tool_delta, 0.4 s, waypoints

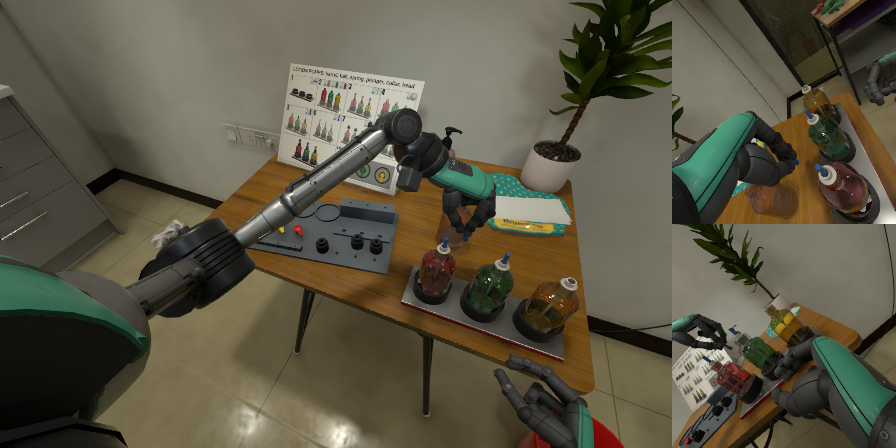R 236 486 159, -51 14 85, 86 0 51, 15, tips 15 32 124, 23 61 125, 6 62 125, -10 40 66, -22 39 60. L 211 389 370, 18 98 -6, -96 18 19, 0, tips 15 -39 124, 24 -49 125, 6 -54 125, -10 -40 64, -22 -39 58. Base. Head 27 39. Camera 1304, -4 71 71, 100 5 0

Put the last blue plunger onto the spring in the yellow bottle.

R500500500500500500501t500500500i500500500m500500499r500501500l500500500 L556401484512503506500t500498500i500501500m500501500r500500500l500500500 B500500500
